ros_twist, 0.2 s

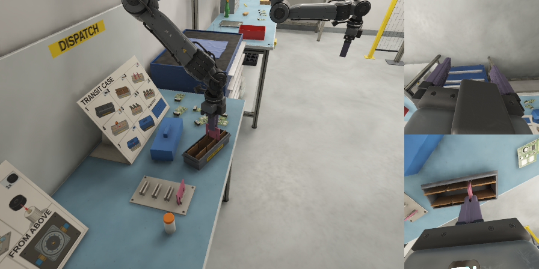R 109 -427 112, 0 0 -100, 12 99 0, 3. L 461 363 218, 0 0 -100, 0 -100 0, 94. Base. Camera 465 -1112 708, -39 66 -64, 86 51 -1

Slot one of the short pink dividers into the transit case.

right_twist: {linear: {x: 0.004, y: 0.001, z: -0.009}, angular: {x: 0.00, y: 0.00, z: 0.00}}
right_gripper: {position: 0.000}
left_twist: {linear: {x: 0.000, y: 0.000, z: 0.000}, angular: {x: 0.00, y: 0.00, z: 0.00}}
left_gripper: {position: 0.094}
cmd_vel: {linear: {x: 0.000, y: 0.000}, angular: {z: 0.00}}
